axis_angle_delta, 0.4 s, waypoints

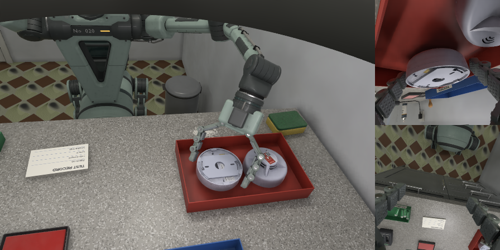R 399 -80 1126, 0 0 -100, 0 100 0, 116. L 783 311 938, 47 -40 -79, 65 76 0, 116. Camera 1106 140 1415, -70 19 -69, 18 98 9

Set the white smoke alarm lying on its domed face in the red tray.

right position: 0.0 0.0 0.0
left position: -1.7 1.4 5.5
